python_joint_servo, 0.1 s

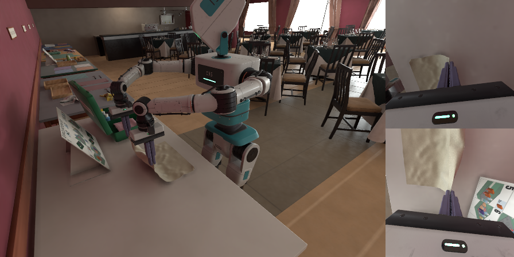R joints 95 31 -101 74 97 -83 -46, 557 -194 949, 0 0 -100, 100 -2 0, 2. L joints 93 19 -99 68 -84 84 -43, 563 113 951, 0 0 -100, 100 -2 0, 2. Torso joints 401. Base. Camera 820 818 1500, -49 -73 -48, -82 58 -3
right.servo_j([1.654, 0.534, -1.769, 1.297, 1.687, -1.443, -0.801])
right.gripper.move(0.002)
left.servo_j([1.630, 0.327, -1.730, 1.179, -1.464, 1.467, -0.745])
left.gripper.move(0.002)
torso.move(0.401)
base.move(0.000, 0.000, 0.000)

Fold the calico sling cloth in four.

right.servo_j([1.647, 0.526, -1.769, 1.280, 1.680, -1.435, -0.810])
right.gripper.move(0.001)
left.servo_j([1.624, 0.319, -1.732, 1.158, -1.470, 1.459, -0.757])
left.gripper.move(0.000)
